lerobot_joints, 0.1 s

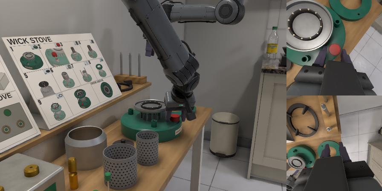R joints 2 -2 9 96 -2 -90 -10, 469 -291 259, 14 1 -99, 7 -100 0, 32. L joints 27 27 -123 83 25 -28 49, 187 35 74, 32 -48 -82, -83 -56 0, 48. Torso joints 745. Base. Camera -135 834 400, 48 -83 -27, -87 -50 0
{"right_j1.pos": 1.9, "right_j2.pos": -1.6, "right_j3.pos": 8.8, "right_j4.pos": 95.7, "right_j5.pos": -2.5, "right_j6.pos": -89.8, "right_j7.pos": -10.3, "right_grip.pos": 34, "left_j1.pos": 27.3, "left_j2.pos": 27.1, "left_j3.pos": -122.8, "left_j4.pos": 83.4, "left_j5.pos": 24.9, "left_j6.pos": -28.3, "left_j7.pos": 49.4, "left_grip.pos": 51, "t1.pos": 744.7, "forward.pos": 0.0, "left.pos": 0.0, "turn_left.pos": 0.0}

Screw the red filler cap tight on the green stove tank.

{"right_j1.pos": 1.9, "right_j2.pos": -1.6, "right_j3.pos": 8.8, "right_j4.pos": 95.7, "right_j5.pos": -2.5, "right_j6.pos": -89.7, "right_j7.pos": -10.3, "right_grip.pos": 34, "left_j1.pos": 27.1, "left_j2.pos": 27.0, "left_j3.pos": -122.9, "left_j4.pos": 83.3, "left_j5.pos": 25.4, "left_j6.pos": -28.5, "left_j7.pos": 49.2, "left_grip.pos": 48, "t1.pos": 744.9, "forward.pos": -0.1, "left.pos": 0.2, "turn_left.pos": 0.0}
